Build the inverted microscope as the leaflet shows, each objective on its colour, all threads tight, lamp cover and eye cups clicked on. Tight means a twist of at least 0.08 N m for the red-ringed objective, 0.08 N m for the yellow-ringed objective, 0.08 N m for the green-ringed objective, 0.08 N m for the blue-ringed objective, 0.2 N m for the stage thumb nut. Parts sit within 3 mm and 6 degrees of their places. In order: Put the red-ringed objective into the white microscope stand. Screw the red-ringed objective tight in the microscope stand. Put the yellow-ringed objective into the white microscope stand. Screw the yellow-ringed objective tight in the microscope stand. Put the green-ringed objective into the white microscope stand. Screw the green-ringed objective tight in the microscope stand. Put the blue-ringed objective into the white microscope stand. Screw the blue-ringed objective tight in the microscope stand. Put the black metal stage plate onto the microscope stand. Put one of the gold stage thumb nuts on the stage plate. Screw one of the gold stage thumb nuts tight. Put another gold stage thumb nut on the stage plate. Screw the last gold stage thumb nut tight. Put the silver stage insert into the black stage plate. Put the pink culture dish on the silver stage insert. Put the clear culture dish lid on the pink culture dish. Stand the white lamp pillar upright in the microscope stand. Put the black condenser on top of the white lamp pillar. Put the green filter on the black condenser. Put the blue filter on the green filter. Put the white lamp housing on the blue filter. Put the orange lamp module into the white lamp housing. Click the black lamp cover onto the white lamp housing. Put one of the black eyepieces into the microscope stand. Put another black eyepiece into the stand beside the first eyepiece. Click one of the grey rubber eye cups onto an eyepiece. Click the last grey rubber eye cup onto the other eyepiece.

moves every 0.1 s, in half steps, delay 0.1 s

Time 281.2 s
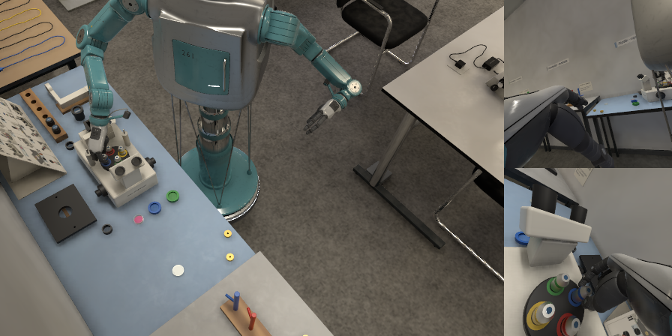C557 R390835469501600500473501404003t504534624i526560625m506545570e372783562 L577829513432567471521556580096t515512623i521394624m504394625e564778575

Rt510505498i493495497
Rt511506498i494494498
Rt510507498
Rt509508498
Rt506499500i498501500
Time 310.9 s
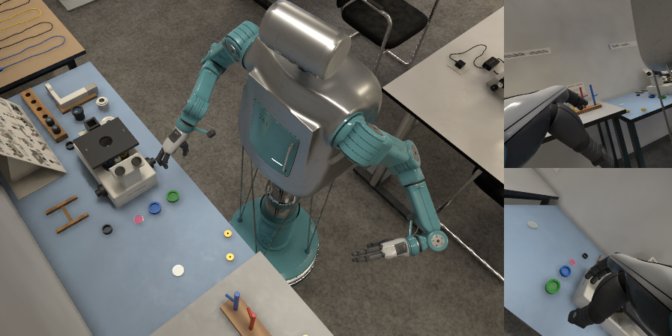C557 R458824460497600502428499430066t515506624i521588626m504587626e487787547 L614829386428567514563556555096t515512623i521394624m504394625e639778443

R561514440499462497500
R561516438499462497500
R562518437501462498500
R562520437501462498500
R562520435499462497500
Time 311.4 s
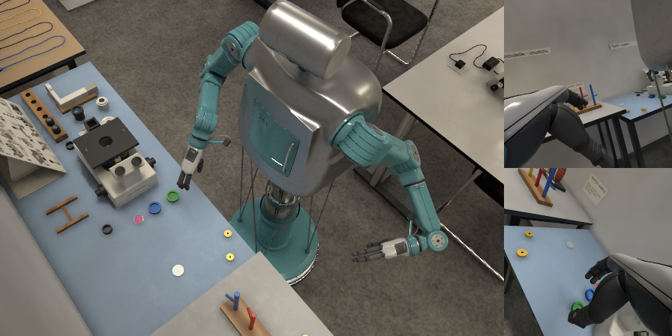C557 R475828443498600501457500410066t515506624i521588626m504587626e485792535 L614829386428567514563556555096t515512623i521394624m504394625e639778443

R565524433499462497500
R568526432499462497500
R570530431499460497500
R570536431501462498500
R565546433501464498500
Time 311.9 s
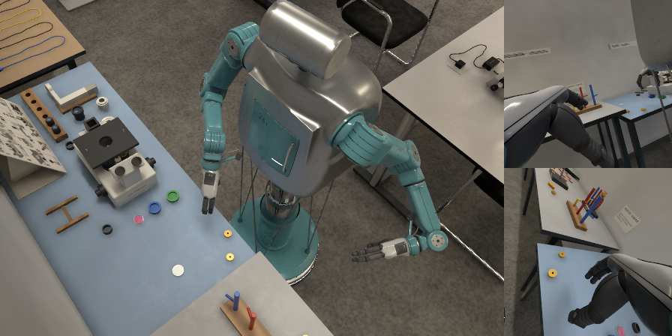C557 R491835427499600501488500401066t515506624i521588626m504587626e486796522 L614829386428567514563556555096t515512623i521394624m504394625e639778443

R559556440499466497500
R543556455498472499500
R524548474498480499500
R508532488499488497500
R501516498
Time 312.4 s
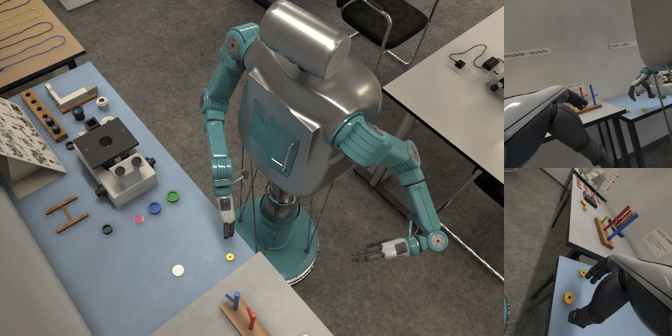C557 R504849413500600501517501401066t515506624i521588626m504587626e486798507 L614829386428567514563556555096t515512623i521394624m504394625e639778443

R498504499
R499500502500500500500
hold
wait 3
Rt500498500i499503500m500494498
Rt500492500i497509500m500477489
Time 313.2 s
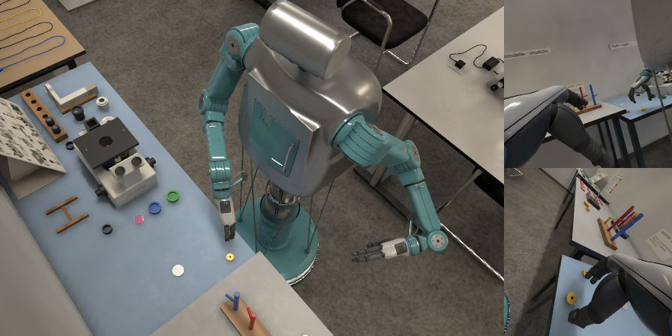C557 R504850413500600500518500402066t515506624i521588626m504587626e486798507 L614829386428567514563556555096t515512623i521394624m504394625e639778443

Rt500486500i495515499m501460467
Rt500484499i495515498m502464459
Rm502480465
Rm501494482
Rm501498492
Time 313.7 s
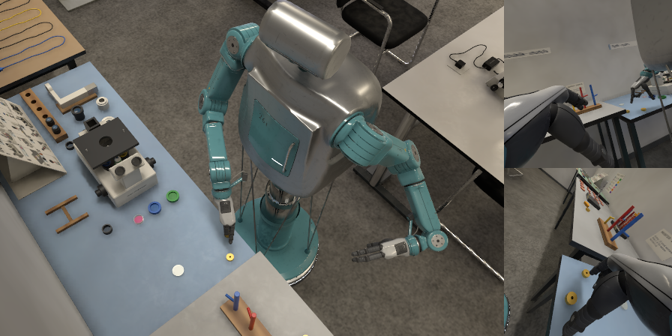C557 R504850413500600500518500402070t515489623i515605624m506544580e486798507 L614829386428567514563556555096t515512623i521394624m504394625e639778443

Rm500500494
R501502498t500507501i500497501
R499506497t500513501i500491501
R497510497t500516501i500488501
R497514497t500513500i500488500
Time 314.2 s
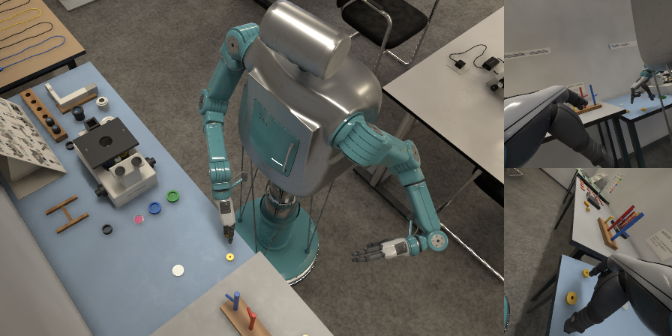C557 R504851412500600500518500402055t515500624i515596625m506544574e486798507 L614829386428567514563556555096t515512623i521394624m504394625e639778443

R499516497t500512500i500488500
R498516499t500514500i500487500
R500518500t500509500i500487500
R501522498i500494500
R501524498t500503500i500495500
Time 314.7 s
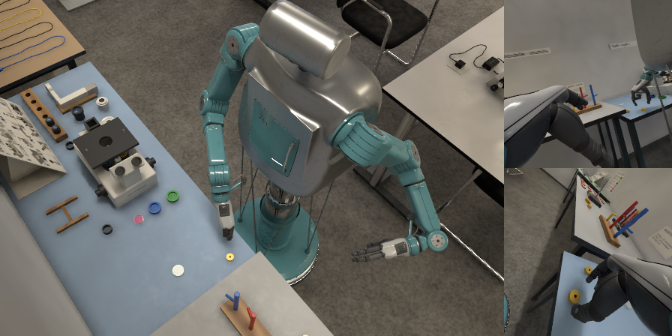C557 R504856412500600501518500402030t515516624i515578625m506544574e487798506 L614829386428567514563556555096t515512623i521394624m504394625e639778443

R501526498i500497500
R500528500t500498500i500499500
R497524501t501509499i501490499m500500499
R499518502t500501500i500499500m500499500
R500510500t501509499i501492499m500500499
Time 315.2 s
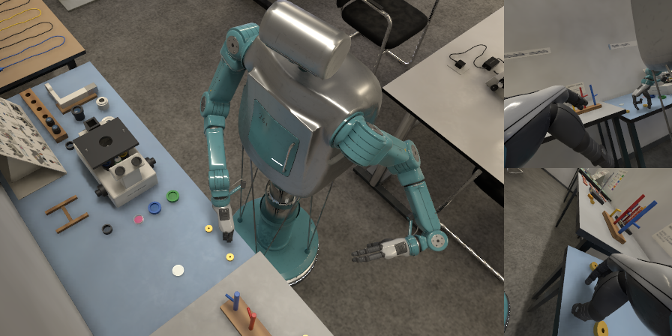C557 R504862412500600500518500402022t515521624i516572625m506544574e488799505 L614829386428567514563556555096t515512623i521394624m504394625e639778443

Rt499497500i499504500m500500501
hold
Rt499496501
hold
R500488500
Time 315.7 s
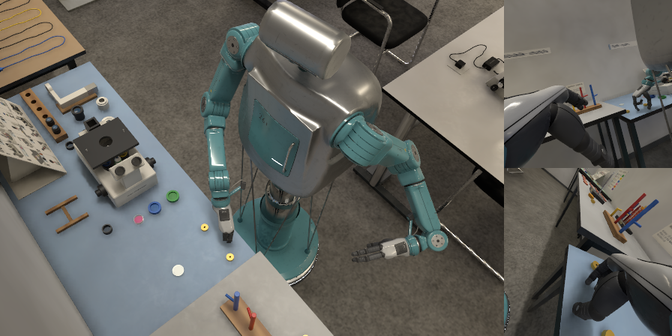C557 R504863412500600500518500402026t515518625i515575625m506544575e488799505 L614829386428567514563556555096t515512623i521394624m504394625e639778443

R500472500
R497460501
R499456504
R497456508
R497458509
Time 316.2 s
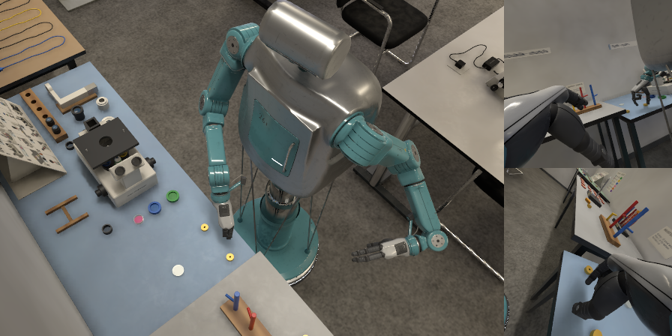C557 R503853413500600500518500402026t515518625i515575625m506544575e486798507 L614829386428567514563556555096t515512623i521394624m504394625e639778443

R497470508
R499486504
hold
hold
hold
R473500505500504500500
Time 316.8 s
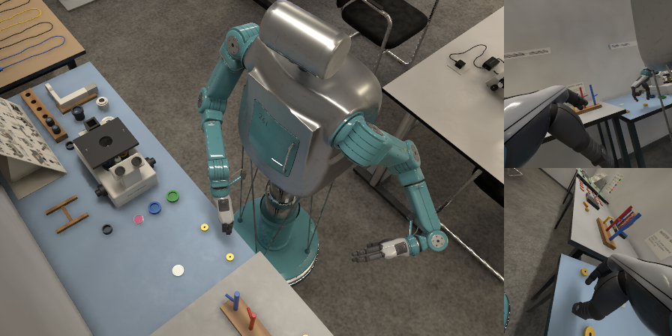C557 R503849414500600500518500402026t515518625i515575625m506544575e485798508 L614829386428567514563556555096t515512623i521394624m504394625e639778443

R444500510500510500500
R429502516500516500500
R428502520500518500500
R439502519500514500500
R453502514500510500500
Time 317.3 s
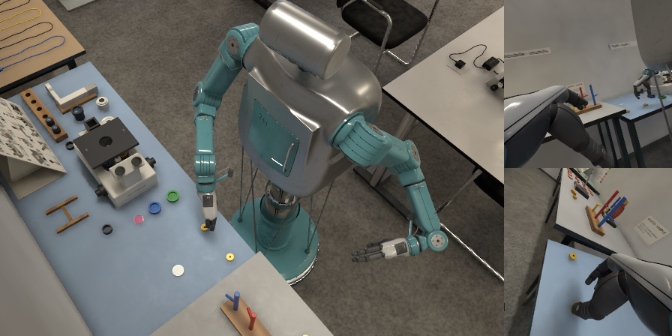C557 R487849418500600500506500400026t515518625i515575625m506544575e480795514 L614829386428567514563556555096t515512623i521394624m504394625e639778443

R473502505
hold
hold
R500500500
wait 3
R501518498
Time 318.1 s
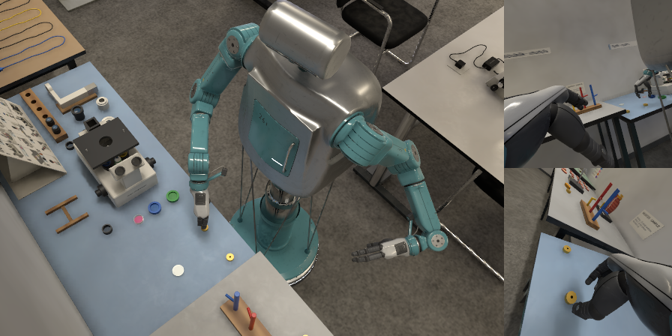C557 R483849418500600500503500400026t515518625i515575625m506544575e479795514 L614829386428567514563556555096t515512623i521394624m504394625e639778443

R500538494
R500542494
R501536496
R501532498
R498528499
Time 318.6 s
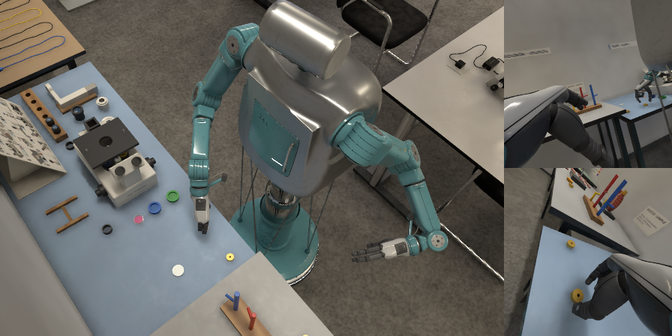C557 R483859417500600501503501400026t515518625i515575625m506544575e481796512 L614829386428567514563556555096t515512623i521394624m504394625e639778443

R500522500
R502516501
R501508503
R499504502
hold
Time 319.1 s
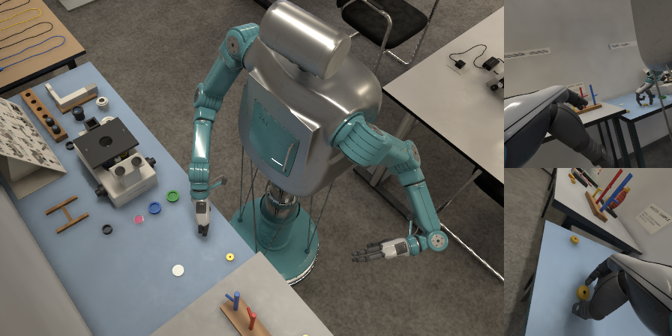C557 R483863418500600500503500400026t515518625i515575625m506544575e482796511 L614829386428567514563556555096t515512623i521394624m504394625e639778443

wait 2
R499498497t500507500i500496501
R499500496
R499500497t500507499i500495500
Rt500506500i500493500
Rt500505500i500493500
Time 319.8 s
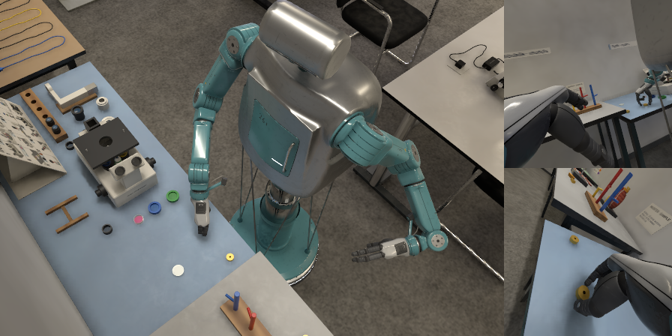C557 R483863417500600500503500400017t515525624i515571626m506544575e481796511 L614829386428567514563556555096t515512623i521394624m504394625e639778443

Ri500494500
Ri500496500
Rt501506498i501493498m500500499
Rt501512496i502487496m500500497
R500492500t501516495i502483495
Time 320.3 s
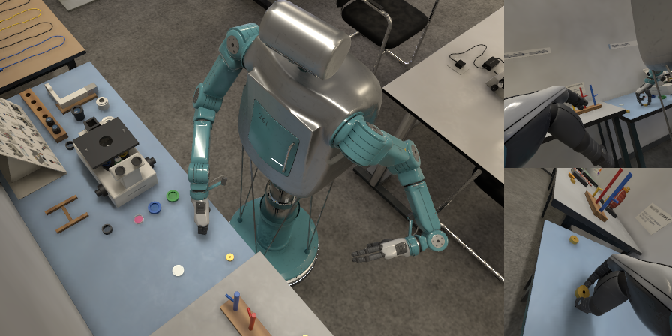C557 R483862417500600500503500400011t515528624i515565626m506544574e481796511 L614829386428567514563556555096t515512623i521394624m504394625e639778443

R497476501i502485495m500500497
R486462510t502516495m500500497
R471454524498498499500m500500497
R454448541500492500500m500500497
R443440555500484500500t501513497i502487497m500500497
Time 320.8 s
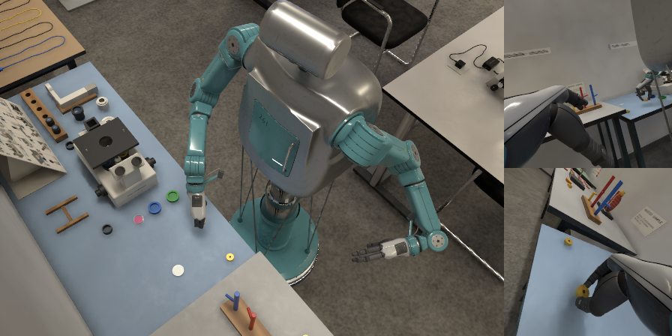C557 R477853422500600500506500400010t515529624i515565625m506544569e475792517 L614829386428567514563556555096t515512623i521394624m504394625e639778443

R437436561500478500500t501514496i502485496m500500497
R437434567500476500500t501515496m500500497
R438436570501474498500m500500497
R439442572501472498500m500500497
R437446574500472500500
